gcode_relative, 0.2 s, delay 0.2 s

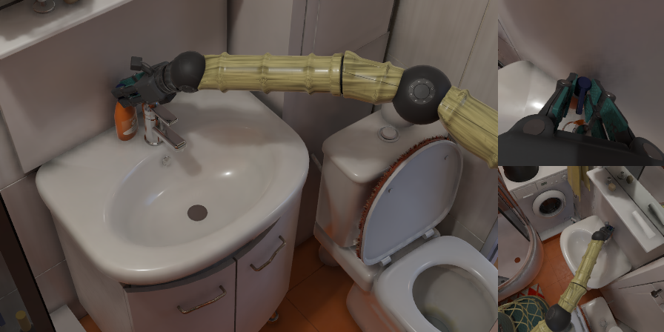R 1121 256 149, 71 30 -63, 39 -92 1, 24. Camera 42 816 1317, 48 -42 -77, -64 -77 3

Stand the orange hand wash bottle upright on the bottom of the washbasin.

G91 G1 X-5.6 Y4.8 Z12.3 A0.0 B0.0 C0.0 S0.4
